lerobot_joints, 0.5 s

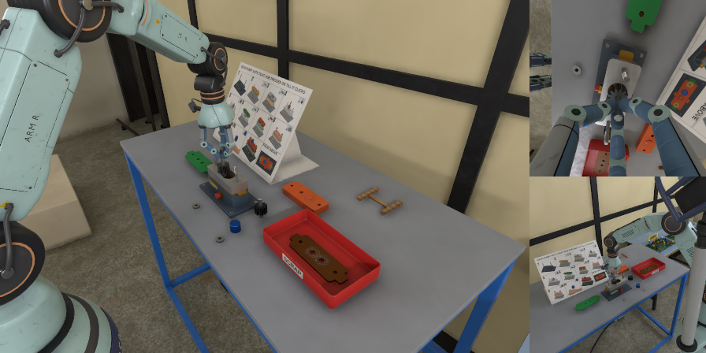R joints -34 27 90 -5 58 43, 449 292 136, 2 -1 -100, 99 -12 2, 4, tips 0 -9 146, 9 5 146, -10 5 146. Torso joints 307. Base. Camera 201 -495 568, 36 76 -53, 89 -45 -4
{"j1.pos": -33.6, "j2.pos": 27.0, "j3.pos": 90.0, "j4.pos": -4.7, "j5.pos": 57.6, "j6.pos": 43.1, "grip.pos": 3, "thumb_x.pos": 0.0, "thumb_y.pos": -9.4, "thumb_z.pos": 146.0, "index_x.pos": 8.9, "index_y.pos": 5.2, "index_z.pos": 146.3, "middle_x.pos": -9.6, "middle_y.pos": 5.0, "middle_z.pos": 146.2, "t1.pos": 307.1, "forward.pos": 0.0, "left.pos": 0.0, "turn_left.pos": 0.0}

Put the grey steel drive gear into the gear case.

{"j1.pos": -33.7, "j2.pos": 27.0, "j3.pos": 90.4, "j4.pos": -4.7, "j5.pos": 57.2, "j6.pos": 43.2, "grip.pos": 0, "thumb_x.pos": 0.0, "thumb_y.pos": 1.6, "thumb_z.pos": 140.0, "index_x.pos": -6.3, "index_y.pos": -3.0, "index_z.pos": 137.1, "middle_x.pos": 6.9, "middle_y.pos": -3.6, "middle_z.pos": 135.8, "t1.pos": 307.2, "forward.pos": 0.1, "left.pos": -0.1, "turn_left.pos": 0.0}
